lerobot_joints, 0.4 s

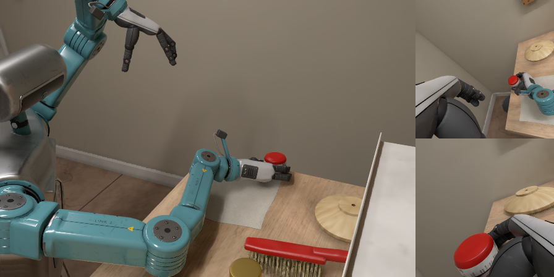R joints 94 25 -80 88 9 -69 153, 774 -90 26, 75 52 -41, 58 -82 0, 55, tips 16 12 124, 21 82 125, 4 83 125. L joints 152 5 -66 70 89 -115 67, 473 5 343, 0 0 -100, -100 0 0, 96, tips 15 12 123, 21 -106 124, 4 -106 125. Torso joints 131. Camera 330 -939 642, 25 84 -48, 95 -31 -5
{"right_j1.pos": 93.6, "right_j2.pos": 24.9, "right_j3.pos": -79.8, "right_j4.pos": 88.2, "right_j5.pos": 8.9, "right_j6.pos": -68.7, "right_j7.pos": 152.8, "right_grip.pos": 58, "right_thumb_x.pos": 15.5, "right_thumb_y.pos": 12.4, "right_thumb_z.pos": 124.2, "right_index_x.pos": 20.8, "right_index_y.pos": 82.1, "right_index_z.pos": 125.4, "right_middle_x.pos": 3.7, "right_middle_y.pos": 83.5, "right_middle_z.pos": 125.1, "left_j1.pos": 152.2, "left_j2.pos": 4.8, "left_j3.pos": -66.2, "left_j4.pos": 70.0, "left_j5.pos": 88.6, "left_j6.pos": -115.3, "left_j7.pos": 66.6, "left_grip.pos": 100, "left_thumb_x.pos": 15.1, "left_thumb_y.pos": 11.9, "left_thumb_z.pos": 123.1, "left_index_x.pos": 21.2, "left_index_y.pos": -105.6, "left_index_z.pos": 124.3, "left_middle_x.pos": 4.1, "left_middle_y.pos": -106.2, "left_middle_z.pos": 125.3, "t1.pos": 131.3}

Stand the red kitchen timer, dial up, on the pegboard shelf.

{"right_j1.pos": 97.6, "right_j2.pos": 24.8, "right_j3.pos": -77.0, "right_j4.pos": 89.5, "right_j5.pos": 13.7, "right_j6.pos": -72.2, "right_j7.pos": 148.9, "right_grip.pos": 42, "right_thumb_x.pos": 16.5, "right_thumb_y.pos": 31.1, "right_thumb_z.pos": 121.4, "right_index_x.pos": 20.2, "right_index_y.pos": 69.4, "right_index_z.pos": 124.3, "right_middle_x.pos": 4.0, "right_middle_y.pos": 76.0, "right_middle_z.pos": 124.1, "left_j1.pos": 152.3, "left_j2.pos": 4.8, "left_j3.pos": -66.2, "left_j4.pos": 69.9, "left_j5.pos": 88.6, "left_j6.pos": -115.3, "left_j7.pos": 66.5, "left_grip.pos": 100, "left_thumb_x.pos": 15.1, "left_thumb_y.pos": 11.9, "left_thumb_z.pos": 123.1, "left_index_x.pos": 21.2, "left_index_y.pos": -105.6, "left_index_z.pos": 124.3, "left_middle_x.pos": 4.1, "left_middle_y.pos": -106.2, "left_middle_z.pos": 125.3, "t1.pos": 130.8}
